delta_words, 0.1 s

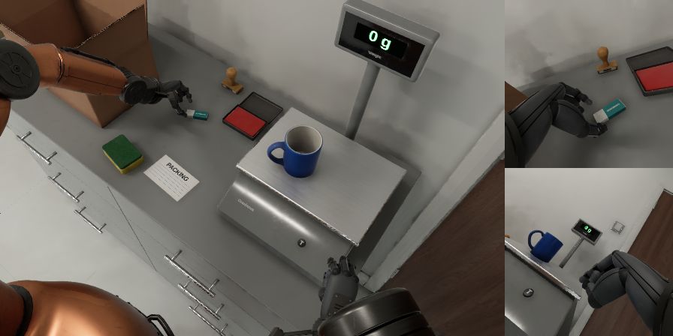R 152 706 258, 10 58 81, 32 -79 52, 0, tips 18 37 68, 15 40 105, 5 36 63, -8 33 56. L -175 820 747, 42 91 -8, -18 0 -98, 27, tips 13 -12 105, 13 -66 105, 5 -37 62, -9 -34 55. Camera 1705, 1 83 55, 100 -1 0

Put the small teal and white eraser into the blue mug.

R right 31 up 13 near 22 tipaway 0t500500501i500500500m500500500r500500500 L right 2 down 15 near 1 tipaway 0 close 11t501489499i501511499m500500499r500500499
